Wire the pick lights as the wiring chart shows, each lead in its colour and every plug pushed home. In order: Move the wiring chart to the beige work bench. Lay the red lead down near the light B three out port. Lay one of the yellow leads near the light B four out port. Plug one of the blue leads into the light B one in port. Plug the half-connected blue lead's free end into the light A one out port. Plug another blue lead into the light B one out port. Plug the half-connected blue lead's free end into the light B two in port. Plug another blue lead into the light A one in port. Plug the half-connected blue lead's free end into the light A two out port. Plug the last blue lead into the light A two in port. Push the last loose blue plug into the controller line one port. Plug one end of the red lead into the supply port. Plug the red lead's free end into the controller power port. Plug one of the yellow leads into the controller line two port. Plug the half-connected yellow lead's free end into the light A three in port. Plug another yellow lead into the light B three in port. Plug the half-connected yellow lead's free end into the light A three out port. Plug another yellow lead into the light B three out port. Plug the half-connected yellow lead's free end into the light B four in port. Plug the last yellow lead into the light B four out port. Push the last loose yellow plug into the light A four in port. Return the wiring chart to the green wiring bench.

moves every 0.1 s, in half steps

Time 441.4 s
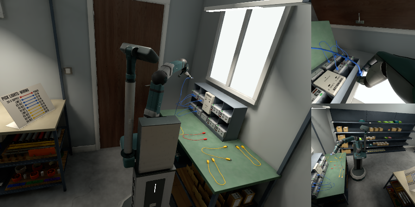C525 R592600625578560520473502596003t515534624i516560626m506545562e514577512

R599504539515498458500t502514496i502486495
R605504540516498452500t502516495i503484494
R610506536516500449500t502518494i503481493
R604512532514502450500t502520492i504479491
R591520528513502455500t502522491i504477490
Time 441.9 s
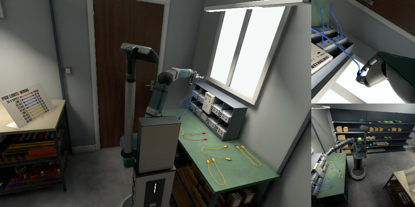C525 R618601634594524525474501596003t516534624i516559626m506545562e524581523

R566532519508504465500
R540546509506502475500
R516560500t505521492i498477489
R496572495t507517494i496479491
R484580492499500506500t509514495i497482492
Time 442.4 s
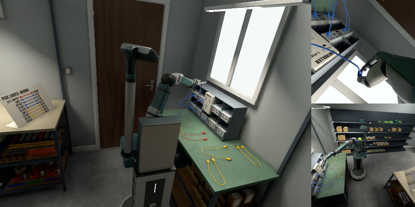C525 R627616636597505525475501597002t514535624i515559625m506545562e530584529

R476584489499498511500t509514496i502485495
R470584485497500515500t505517494i503484494
R468584482496500518500t501520493i503482493
R464584480496500521500t500521492i503479491
R462586481496500524500t500519493i503481492
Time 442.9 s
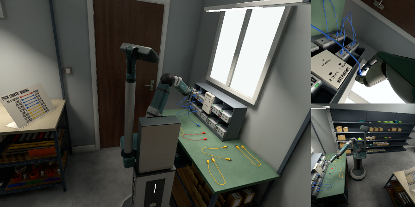C525 R618640632594521525474500597003t518534624i517559626m506545562e529584529

R462586481496500524500t501521492i503479491
R462586481496500521500t501522491i503478490
R465588482496502521500i504478491
R468590485494502522500
R470590485494502522500
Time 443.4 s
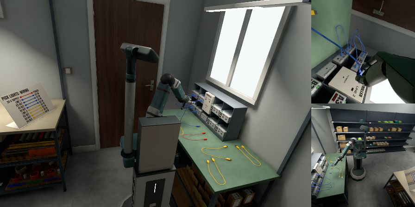C525 R609663627589539523475498597002t518535624i517559626m506545562e530585531

R470590485494504522500
R472590484494504522500
R475590484493504521500t500519493i502479491
R486590486495506519500t501521492i503477490
R499584486495508517500t500519493i503479492
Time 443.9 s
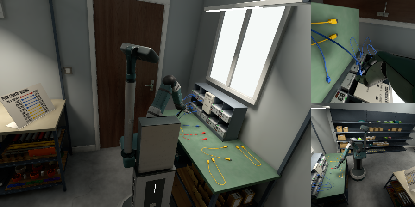C525 R602691622580558517481499598002t518535624i515559625m506545562e534590538

R525578483497510512500t500518494i503481493
R549572482499512508500t499511497i502488496
R568570482499514506500t500509497i502489496
R574566485500514503500t500511496i502488496
R569562487500510500500t501514495i502486495
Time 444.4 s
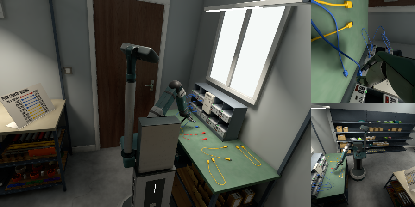C525 R617710617577563507492499600003t516534624i516559625m506545562e547601546

R558558490499508498500t501516494i503484494
R546558494500506500500t501518493i503482493
R539554498500506500500t502520493i504480492
R534542498500504500500t502522491i504478490
R532532498500504500500
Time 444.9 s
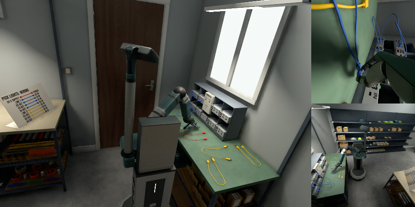C525 R629724616577563502498500600002t516535624i519559626m506545562e557614551

R529524498502504499500t502519493i501480492
R527518499t502512496i498487495
R523514500500502500500t504509498i498490497
R518510501500502500500
R510504500i501490497
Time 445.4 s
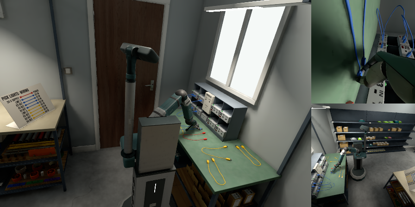C525 R635728616578563500501499600004t516534624i516560626m506545562e561620553

Rt502508498i501492498
Rt500503499i500497499
Rt500499500i500501500
Rt500496500i500503500
R500502500t500495500i500504500
Rt501487500i500512499m500499505
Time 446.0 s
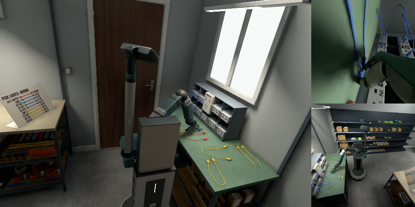C525 R636729616578563500501499600008t515531624i515562626m506545562e561620553

Rt501486500i500513499m500499504
Rt501488500i500512499m500499507
Rt501492500i500504500m500500506
Rt501498500i500499500m500500507
Rt501510499i500494500m500500504
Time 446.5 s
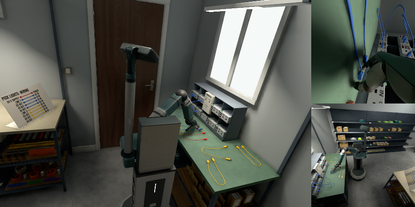C525 R636729616578563500501499600027t514517624i515574625m506543573e561620553

Rt502520497i501486498m500500499
Rt503527494i503480495m500500497
Rt502517496i502485496m500500497
R498498501t500504500i500497500m500500497
R493486501t499495502i498505502m500500497
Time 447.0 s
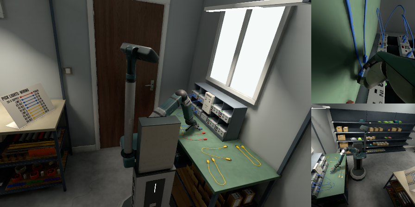C525 R635728616578563500500499600003t516535622i516563624m507543569e561620553

R488472501500498500500t499492502i498509502m500500497
R483460501m500500499
R482458499500498500500t500490502i500505501m500498504
R482462499t500492501m500499504
R484468500500498500500m500501506
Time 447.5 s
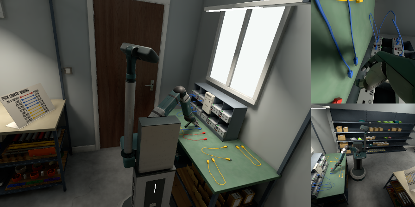C525 R631719616578563502499499600018t515524625i515572626m507542571e557612550

R492480499t500498500
Rm500501502
hold
hold
R474494518500494500500
R446490538499488498500
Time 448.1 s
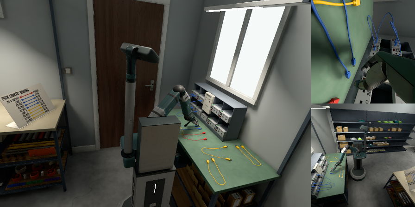C525 R628716617578563503497499600021t515522625i515572626m507543574e554609550

R423486551499482498500
R406482559499480498500
R396480559499478498500
R389482556498476497500
R386482552498476497500
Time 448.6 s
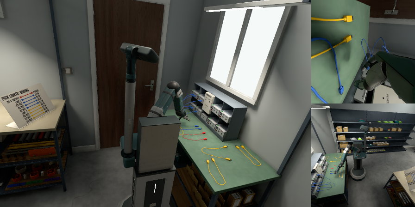C525 R603711633577561517477501597021t515522625i515572626m507543574e543604553

R385482547499476498500
R382482541499476498500
R382482537500476497500
R378484530500476497500
R376484526499476498500
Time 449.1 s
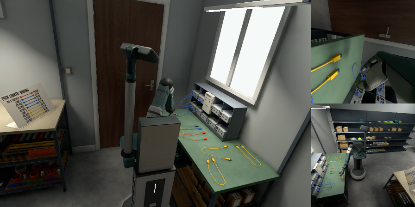C525 R571707643573559534456503590021t515522625i515572626m507543574e529599555

R376484521499476498500
R376484514500476497500
R375484506500474497500
R376486501500474497500
R375484496500474497500
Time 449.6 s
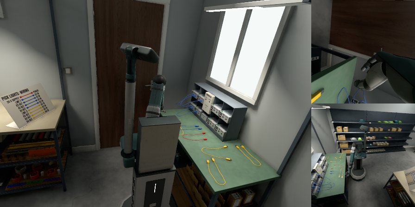C525 R538702647565557550437505577021t515522625i515572626m507543574e516594552

R375484489500474497500
R377484482500474497500
R377486477500474497500
R378486471499474498500
R378486464500472497500
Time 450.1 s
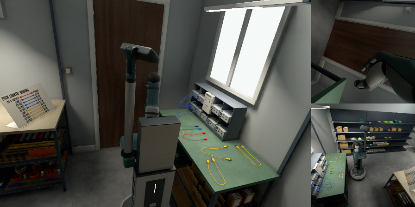C525 R505698642553555565420507560021t515522625i515572626m507543574e505589546

R380486457500472497500
R383486452502472499500
R387488444502472499500
R389490437500472497500
R393490432500470497500
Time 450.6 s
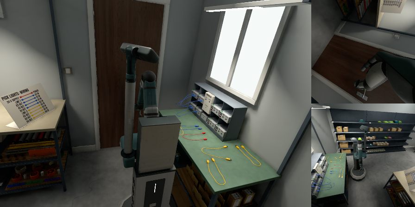C525 R474694629536553577408509537021t515522625i515572626m507543574e496585536

R400488431502472499500
R420492441502476499500
R441494455502482499500
R464498470500490500500
R480498485500494500500
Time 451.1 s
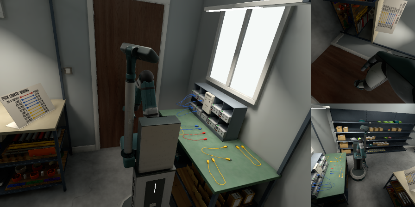C525 R455692615522551583402510519021t515522625i515572626m507543574e493582529

R489500493
hold
hold
hold
E507501
E527504
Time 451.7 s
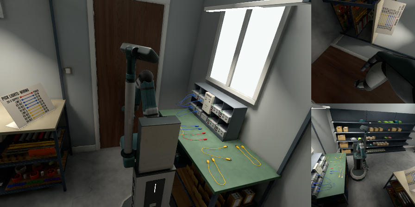C525 R454692614521551583402510518021t515522625i515572626m507543574e492582529

E558507
E591511
E619514
E639517
E647518
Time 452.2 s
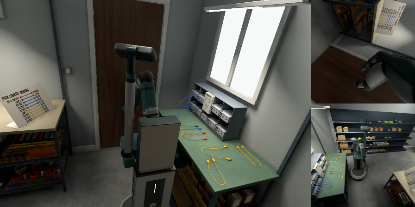C525 R454692614521551583402510518021t515522625i515572626m507543574e492582529

E644518
E629516
E603513
E569508
hold
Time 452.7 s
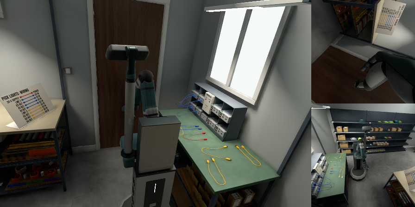C525 R454692614521551583402510518021t515522625i515572626m507543574e492582529

hold
hold
hold
hold
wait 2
B500500498
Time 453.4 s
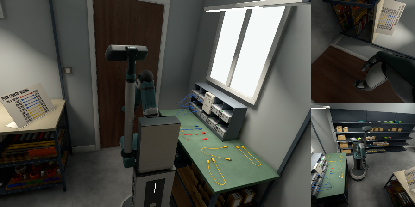C525 R454692614521551583402510518021t515522625i515572626m507543574e492582529

B500500493
B500500486
B500500478
R502500501 B500500470
B500500463
